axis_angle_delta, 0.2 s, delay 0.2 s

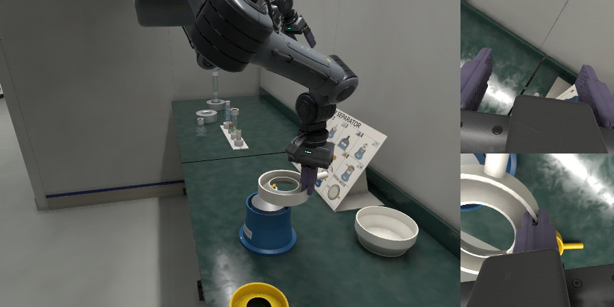R 288 -397 233, 1 0 -100, 75 -67 0, 4. L 574 334 501, 61 25 -75, 40 -92 2, 94. Base. Camera -40 -1040 642, 18 89 -41, 98 -21 -2

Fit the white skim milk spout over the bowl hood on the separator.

right position: -0.1 3.5 0.1; rotation: -0.01 0.00 1.00 16.2; gripper: 0.0
base: 0.0 0.0 0.0
